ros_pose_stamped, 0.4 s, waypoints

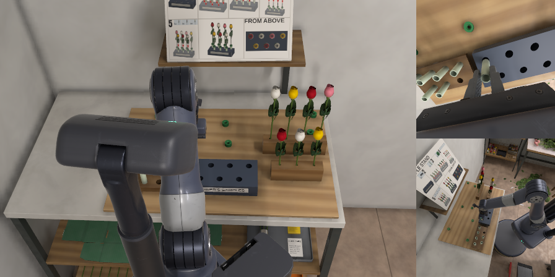R 393 -279 940, 0 0 -100, -71 -71 0, 19. Base. Camera -423 293 2014, 54 -43 -72, -66 -75 -5
pose: {position: {x: 0.3927, y: -0.2794, z: 0.9397}, orientation: {x: 0.924, y: -0.382, z: -0.001, w: 0.000}}
gripper: {position: 0.0187}
base: {forward: 0.0000, left: 0.0000, turn_left: 0.000}

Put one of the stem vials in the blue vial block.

pose: {position: {x: 0.3928, y: -0.2787, z: 0.9309}, orientation: {x: 0.924, y: -0.382, z: -0.001, w: 0.000}}
gripper: {position: 0.0129}
